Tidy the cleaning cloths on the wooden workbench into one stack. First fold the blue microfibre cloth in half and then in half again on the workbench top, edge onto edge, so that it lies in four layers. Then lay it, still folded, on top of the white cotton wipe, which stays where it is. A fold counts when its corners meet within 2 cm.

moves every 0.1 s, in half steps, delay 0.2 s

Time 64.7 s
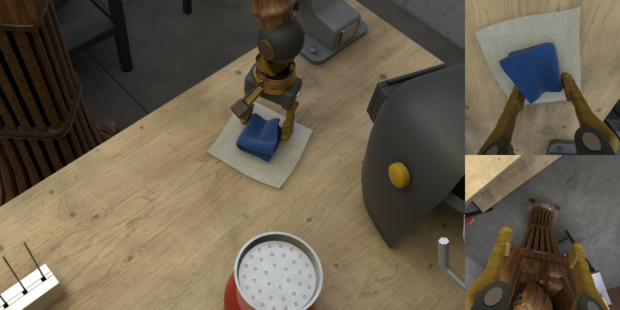C557 R384640403500600500400500507100e313562416 L523698398500600499409500542065e496577430

L507496503
L507498500500502500511
L507498500499504498500
L506494498499506498510
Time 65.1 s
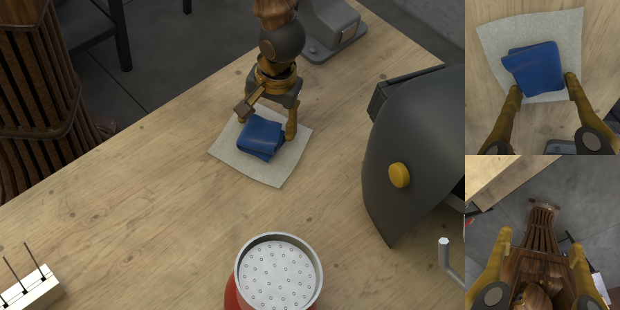C557 R384640403500600500400500507100e313562416 L524698398499600500409500541080e497578431

L501482494499510498500
L498472489500516500503
L494468484500526500500
L494470480500534500500
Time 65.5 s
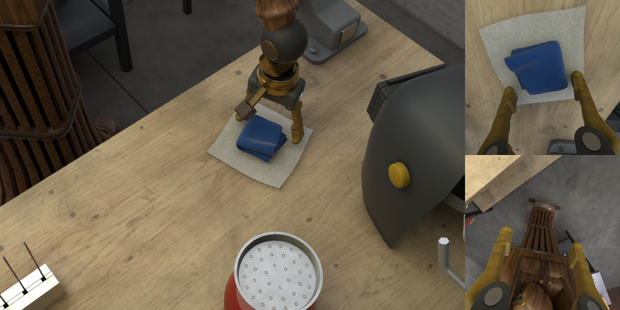C557 R384640403500600500400500507100e313562416 L525697397500600499411500545098e496577431

L495476482500530500500
L495484489500522500500
L498492497
hold
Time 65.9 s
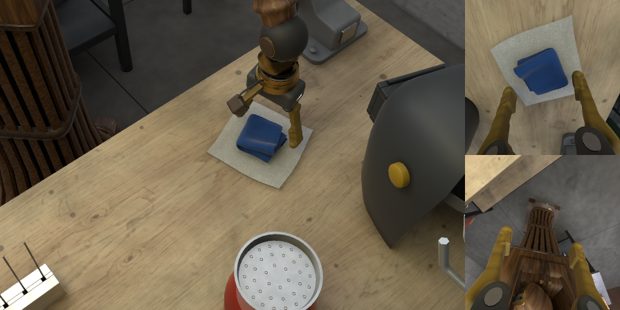C557 R384640403500600500400500507100e313562416 L523692393500600500420500561098e495575431

hold
L504496507502498503460
L506494508506494508460
L509496511509488513460
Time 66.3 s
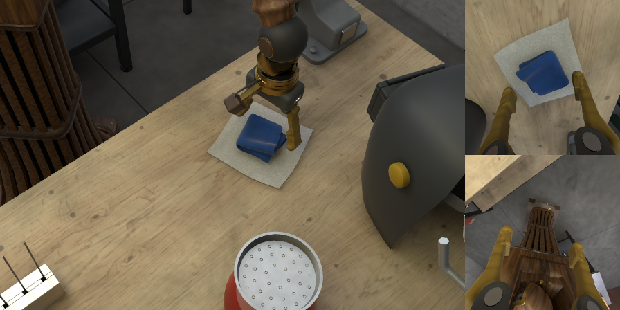C557 R384640403500600500400500507100e313562416 L523692393500600500422500563098e496575432

L513496513511486517460
L514500514515484519469
L514500514515484519500
L514504514511486517500
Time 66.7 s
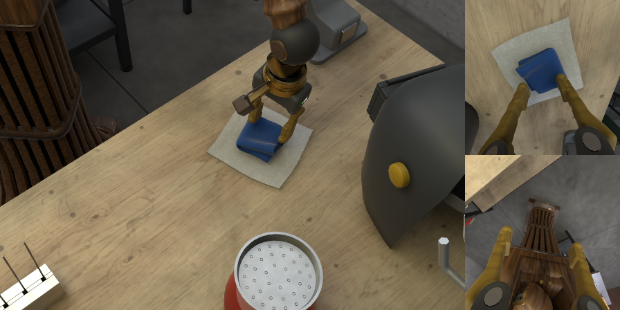C557 R384640403500600500400500507100e313562416 L525692394491599505419490557035e499579432

L513506513508490512500
L509514511504494507500
L503520508
L502520506
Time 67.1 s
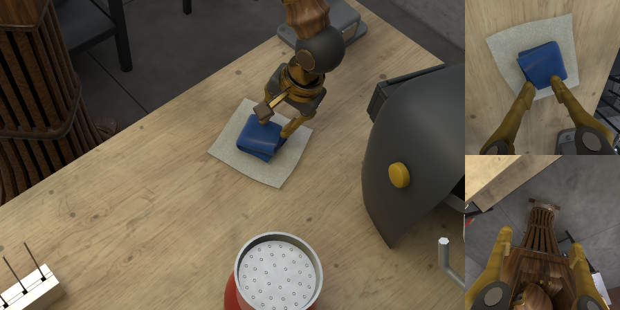C557 R384640403500600500400500507100e313562416 L527693395481597511416478550029e502585432

L501516504
L501512504
hold
L499502506
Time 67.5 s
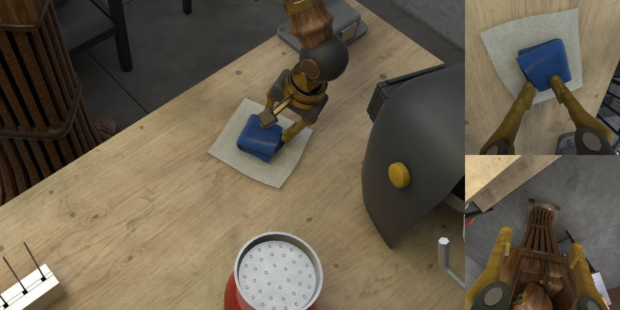C557 R384640403500600500400500507100e313562416 L528697396480597512416477549029e503588431

L501498504500500500500
L501498504501500502500
L502496503502500503496
L502496503504500507500
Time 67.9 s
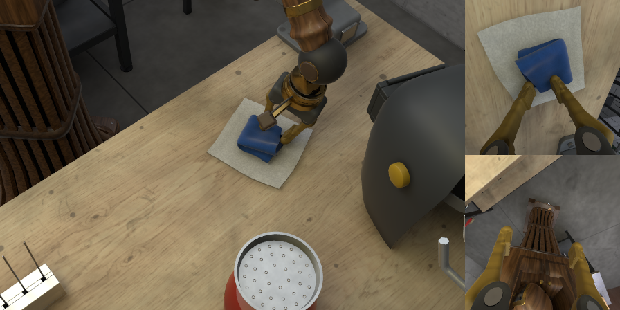C557 R384640403500600500400500507100e313562416 L528698396480597512416477549028e503589431

L504496502503500508500
hold
L502496506501500502500
hold
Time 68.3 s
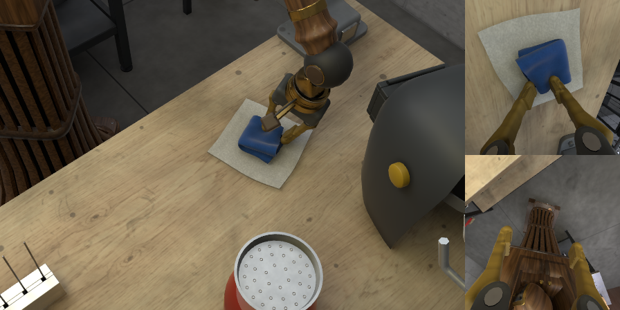C557 R384640403500600500400500507100e313562416 L528698395476596514417472548024e504592430

L501496504500500500497
hold
hold
L499496506
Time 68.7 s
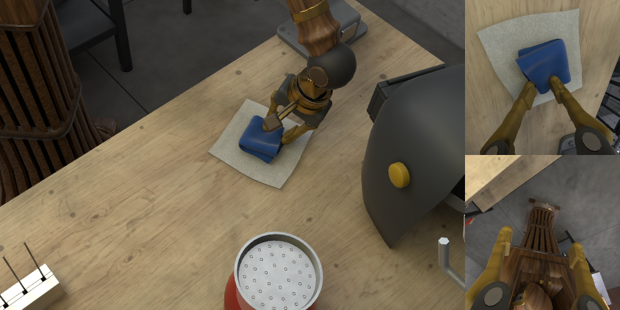C557 R384640403500600500400500507100e313562416 L528698395475596514417472548022e504592430

hold
L499496503499504498500
L500496500499508498500
L497496495500512500500
L497496492502516499500
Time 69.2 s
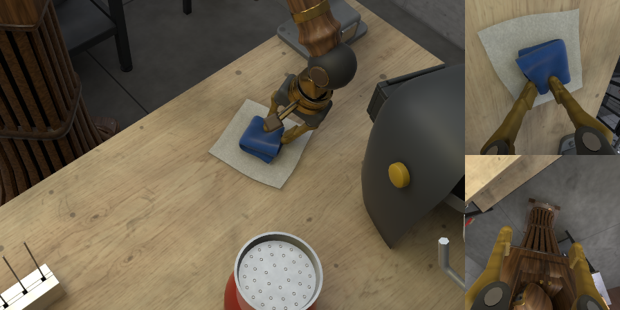C557 R384640403500600500400500507100e313562416 L528698395475596514418472549022e504592430

L496496491502520499500
L498496489500522500500
L497496492500520500500
L499496491499518498500
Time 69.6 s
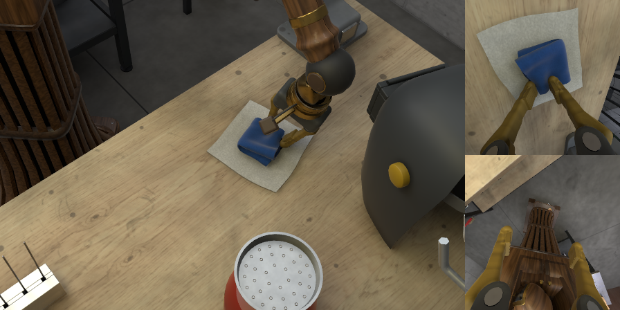C557 R384640403500600500400500507100e313562416 L528698393477596517423471557022e503593428

L498496494499514498500
L498496497499512498500
L498494501
hold
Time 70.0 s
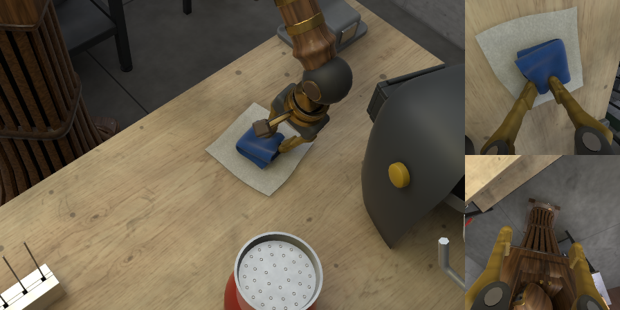C557 R384640403500600500400500507100e313562416 L528698390479596519430472565022e502594426

L501486504
L499478506
L499466506
L499462506499500498539
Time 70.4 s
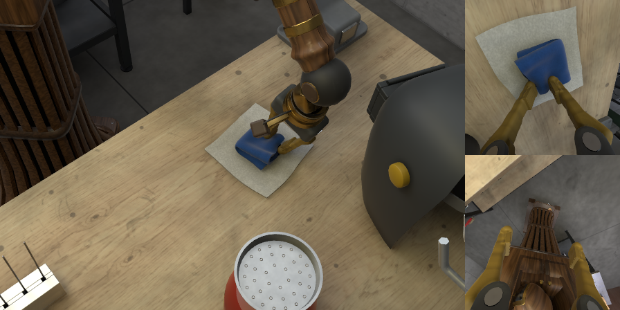C557 R384640403500600500400500507100e313562416 L528697390480596520431472567022e502593426

L495468503494498494500
L491478501489498488540
L486484500484498484540
L483484499482498481540
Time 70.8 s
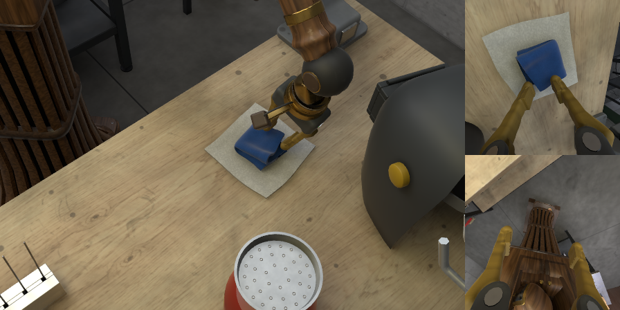C557 R384640403500600500400500507100e313562416 L527692390481597517430475567048e501587428

L481486501482496481523
L483490499482496481500
L483494499484498484500
L484496501487498487500
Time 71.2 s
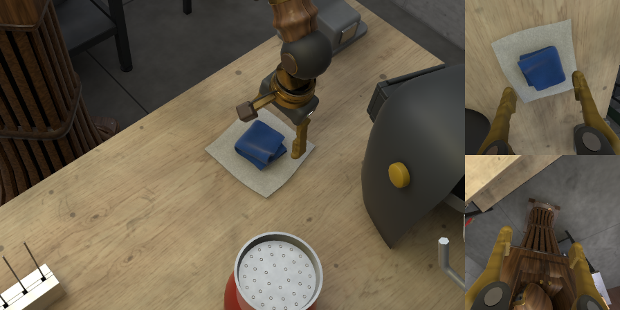C557 R384640403500600500400500507100e313562416 L524690389493600507427490567100e497578431

L487498502
L489498502498500497500
hold
hold
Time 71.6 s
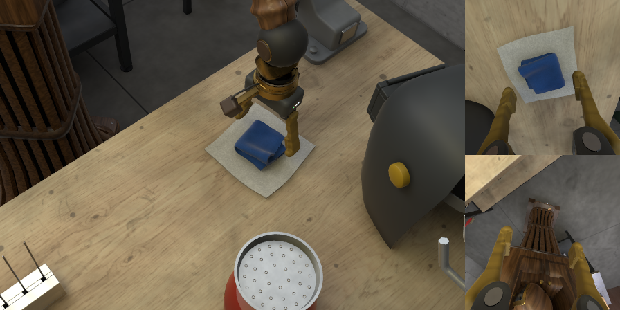C557 R384640403500600500400500507100e313562416 L522690388500600499426500567100e494574430

hold
hold
L504494507498478497466
L507492507495452496460
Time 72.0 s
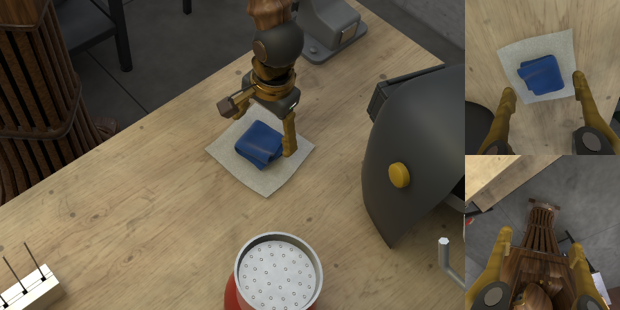C557 R384640403500600500400500507100e313562416 L521690388500600500426500567100e494574430

L511490509493420493460
L513490513492400491465
L516492513489388488500
L518492512489384488492
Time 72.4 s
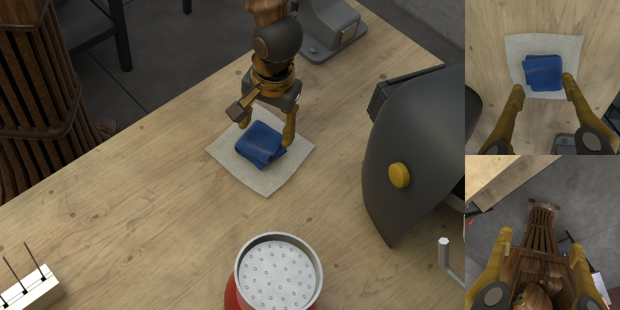C557 R384640403500600500400500507100e313562416 L523689389504600497405505531052e490571427

L521496513489382488500
L522496512489382488492
L522500512489382488500
L520502508489382488493
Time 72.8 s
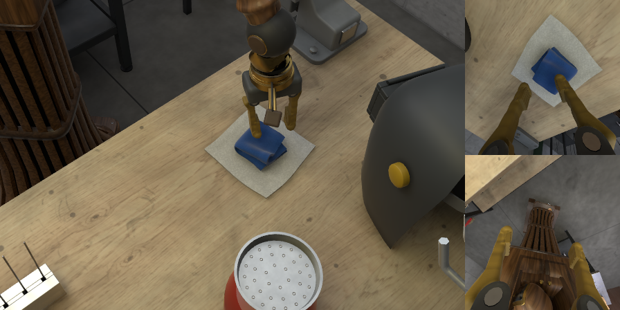C557 R384640403500600500400500507100e313562416 L526688391514599498409512459037e483571420

L520504508489382488500
L519506507489384488500e431566411
L518508505488384489500e430578412
L514510503488388489500e438584421
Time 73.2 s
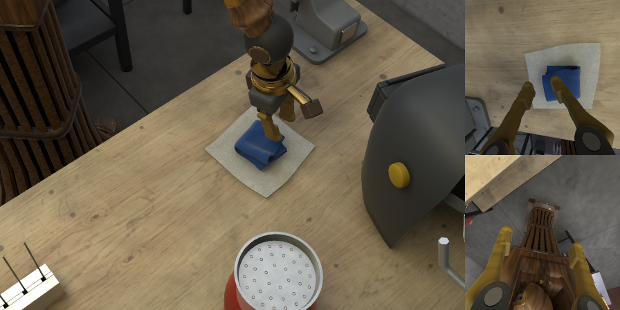C557 R384640403500600500400500507100e313562416 L530689392521598505462513409030e474576409

L512510499491406489500
L510510501493432493500
L507508503496462498500
L507506503
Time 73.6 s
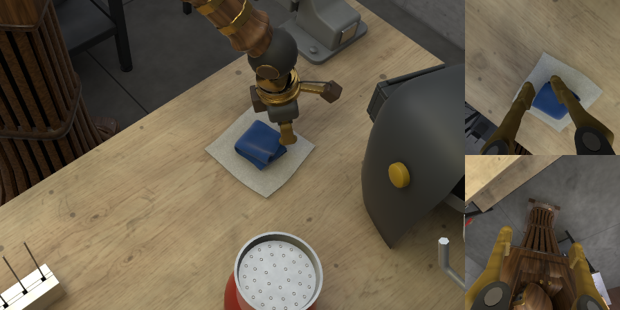C557 R384640403500600500400500507100e313562416 L532692391522597512521508402030e466585399

L505502504499496498500
L502500503
hold
L499496503500500500500
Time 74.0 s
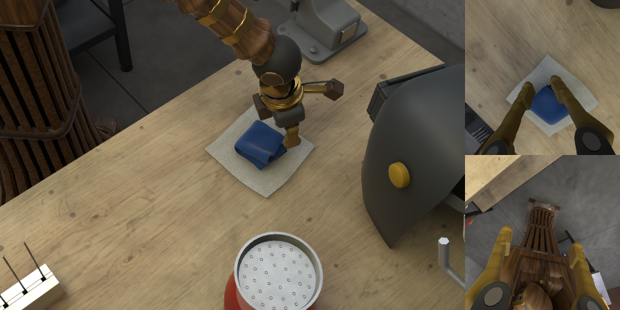C557 R384640403500600500400500507100e313562416 L532693391521597513528507404030e466587398

hold
hold
L506502506504500502500
L510506508509498503500
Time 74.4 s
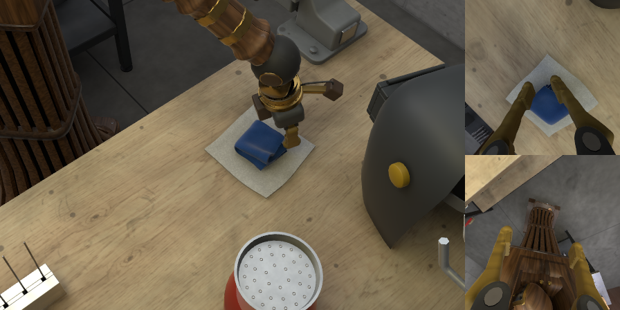C557 R384640403500600500400500507100e313562416 L532692391521597513528507404030e466588398

L508514509
L504518507
L499518506
L499514506500500500500
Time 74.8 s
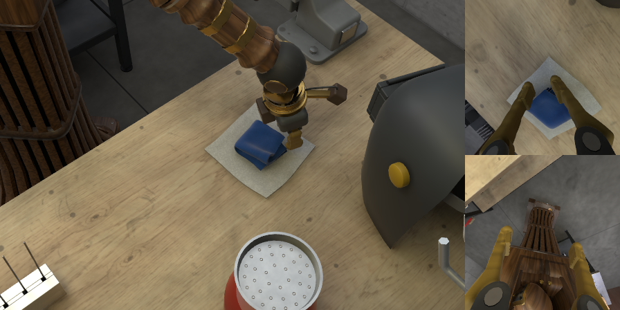C557 R384640402500600500400500507100e313562416 L533695392520596518529512405030e467592397

L499508506
L499504503
L501500502
L502500499500500500495
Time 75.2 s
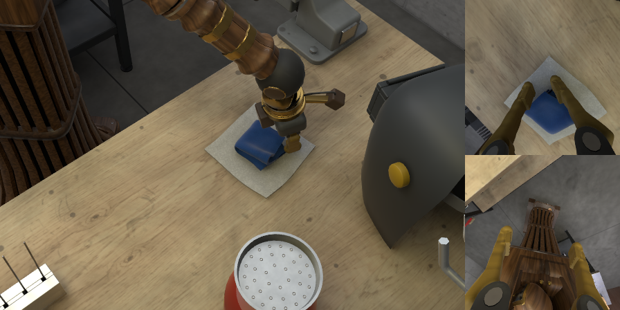C557 R384640403500600500400500507100e313562416 L533697392519596518529512405030e467593396

L503498498
L502498496500500500493
L502498496
L502498499499500498494
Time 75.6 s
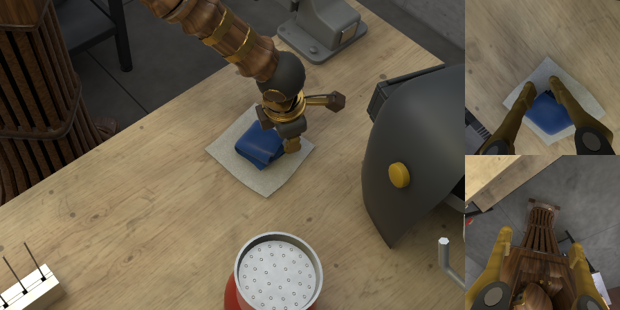C557 R384640403500600500400500507100e313562416 L533697391519596518529512405020e467594396

hold
L501498502
hold
hold
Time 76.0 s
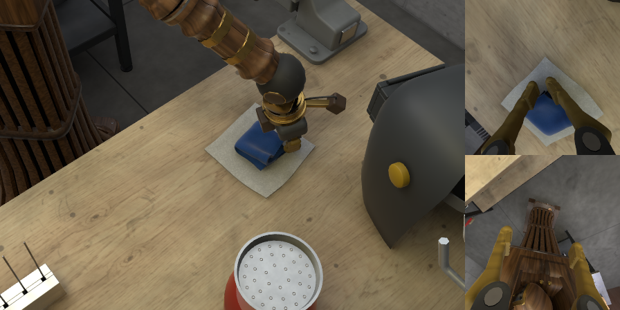C557 R384640403500600500400500507100e313562416 L534698390520596518529512405014e467595396

hold
hold
hold
hold
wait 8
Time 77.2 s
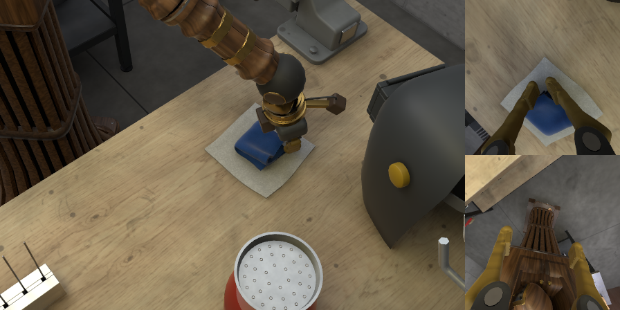C557 R384640403500600500400500507100e313562416 L534698390520596518529512405014e467595396

hold
hold
hold
hold
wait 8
